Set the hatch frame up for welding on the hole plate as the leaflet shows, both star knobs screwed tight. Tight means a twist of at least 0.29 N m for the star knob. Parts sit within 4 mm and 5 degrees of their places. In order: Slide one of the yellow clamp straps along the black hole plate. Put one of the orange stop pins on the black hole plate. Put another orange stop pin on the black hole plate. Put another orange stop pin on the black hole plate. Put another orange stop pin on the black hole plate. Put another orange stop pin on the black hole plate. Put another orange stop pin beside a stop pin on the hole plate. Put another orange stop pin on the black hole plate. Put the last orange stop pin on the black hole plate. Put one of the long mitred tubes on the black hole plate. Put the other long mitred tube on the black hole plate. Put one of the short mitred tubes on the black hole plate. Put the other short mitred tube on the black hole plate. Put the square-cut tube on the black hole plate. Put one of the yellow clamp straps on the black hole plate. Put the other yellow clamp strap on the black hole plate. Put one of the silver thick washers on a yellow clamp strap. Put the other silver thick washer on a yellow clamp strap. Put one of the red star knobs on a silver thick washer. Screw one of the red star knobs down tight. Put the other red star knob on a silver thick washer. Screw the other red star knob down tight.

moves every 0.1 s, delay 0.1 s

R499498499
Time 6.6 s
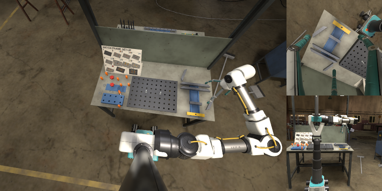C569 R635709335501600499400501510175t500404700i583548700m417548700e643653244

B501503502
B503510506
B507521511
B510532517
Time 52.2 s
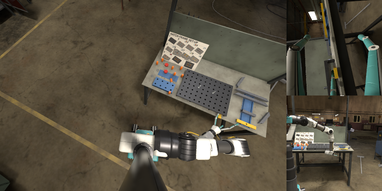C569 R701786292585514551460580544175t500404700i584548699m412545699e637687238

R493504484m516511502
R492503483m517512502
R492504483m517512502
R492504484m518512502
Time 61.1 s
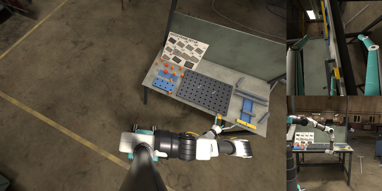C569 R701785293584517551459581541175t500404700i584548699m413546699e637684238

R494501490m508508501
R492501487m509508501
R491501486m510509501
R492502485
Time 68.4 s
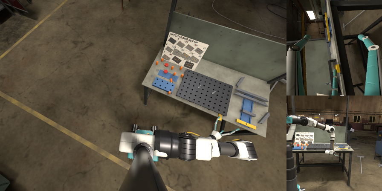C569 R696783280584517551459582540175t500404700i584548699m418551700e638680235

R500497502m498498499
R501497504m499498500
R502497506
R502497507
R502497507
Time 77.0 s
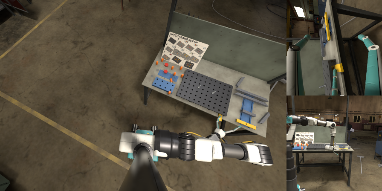C569 R696778282582535545451584522175t500404700i584548699m419549700e642663232

hold
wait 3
R499499501
R500500503
R500501505
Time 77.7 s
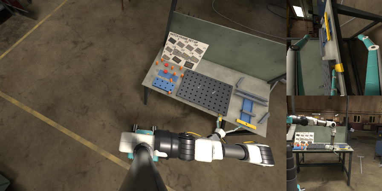C569 R696778282582536545451584522175t500404700i584548699m417548700e641662232

R501500505
R501500506
R501499506
R501499507
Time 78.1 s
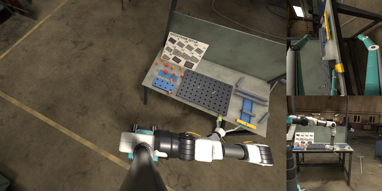C569 R697778283582536545451584522175t500404700i584548699m417548700e641663232

R501498507
R500498507
R500498507
R501498507
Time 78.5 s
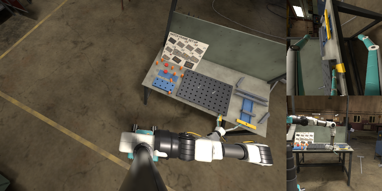C569 R698779285582536545451584522175t500404700i584548699m417548700e641664233

R502498506
hold
R500498502
hold
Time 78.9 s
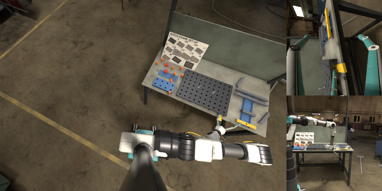C569 R698778287582536545451584522175t500404700i584548699m417549700e641664233

hold
R499500501m498498499
R499502501
R499505501
R499507500
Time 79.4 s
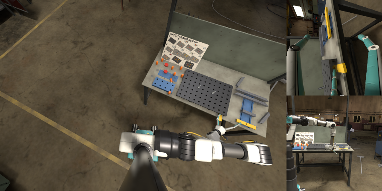C569 R698779288582536545451584522175t500404700i584548699m418548699e641664233

R499507500
R499507499m500501500
R499506500m501501501
R499506500m502503501
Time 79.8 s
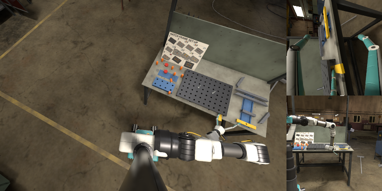C569 R699781288582536545451584522175t500404700i584548699m414546699e641667234

R499505500m504504501
Rm505506501
hold
Rm506508500
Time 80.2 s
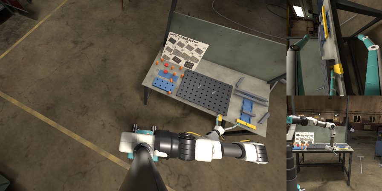C569 R699782288581535546451584523175t500404700i584548699m413543699e641668234

Rm506509500
Rm507509500
Rm507510501
Rm508511501
Rm509512501
Rm509513500
Rm510514500
Rm510514500
Rm510515500
Rm511515500
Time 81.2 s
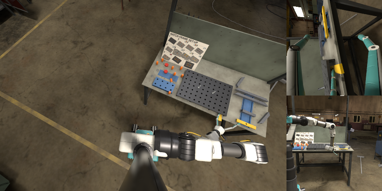C569 R700782289581535546450583525175t500404700i584548699m415546699e642668234

hold
Rm511515500
Rm511515500
Rm511516500
hold
R498504498m512516500
R497504497
R497504495m512516500
R496504494
R495504492m513516500
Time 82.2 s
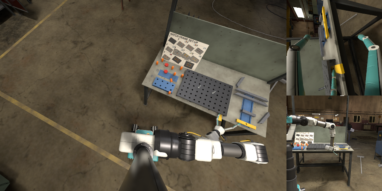C569 R700782288582535546450583526175t500404700i584548699m415548699e642668234

R494503491
R494503490m514516500
R494503489m515515500
R494504489
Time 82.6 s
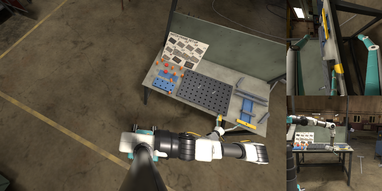C569 R699781286582535546451583526175t500404700i584548699m415549699e642667233

R494504489m515514501
R495504489m516514501
R495504490m516513501
R496504491
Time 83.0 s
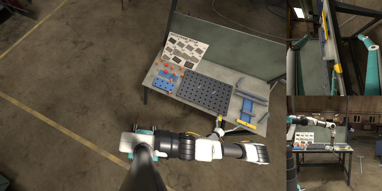C569 R698781284582535546450583526175t500404700i584548699m415550699e642667233

R496504493m517513501
Rm517513502
Rm517512502
Rm517512502
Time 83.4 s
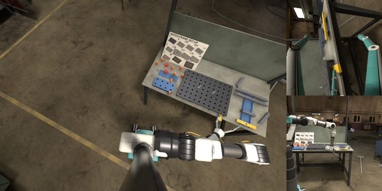C569 R697781282582535546450583526175t500404700i584548699m415550699e642667233

hold
Rm517512502
R498503497
R498497497m518511502
R498489497
R497478496
R495468494m513507501
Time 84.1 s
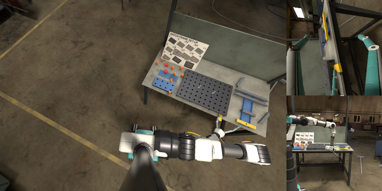C569 R697780282582535546450583525175t500404700i584548699m420552700e642665233

R492458490
R489451485m494496499e500455487
R485450482m487493499
R484452481m486491499
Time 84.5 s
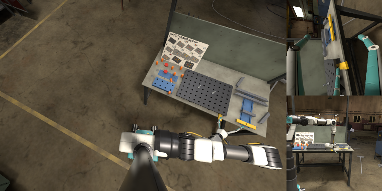C569 R694767278582536545451584522175t500404700i584548699m429557701e641650228

R484458481m491493499
R486463483
R489469485500500500500
R491473487m499500500
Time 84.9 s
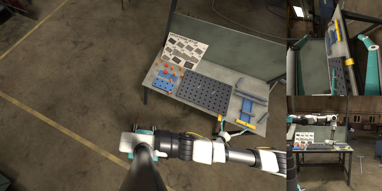C569 R690756273582536545451584522175t500404700i584548699m417548700e640641226

R494478489
R495483492
R497489495
hold
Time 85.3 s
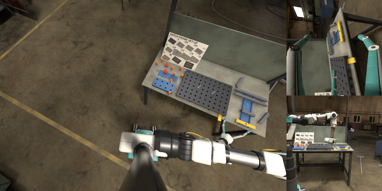C569 R688749269582536545451584522175t500404700i584548699m416548700e639633224

hold
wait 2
R499499501
R501498505501501499500
R503497509501504499500
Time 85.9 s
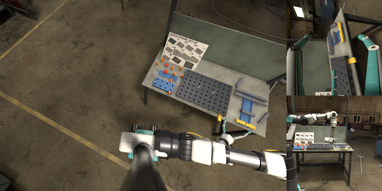C569 R687747269582536545451584522175t500404700i584548699m416548700e638632224

R506495515502506498500
R508493520502509498500
R510492524503511498500
R510491527503513498500
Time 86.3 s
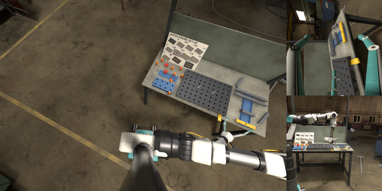C569 R690746274585534540454585527175t500404700i584548699m416548700e639634224

R509491529502515499500
R506492531502517501500
R503493533501518504500
R498494534500519507500
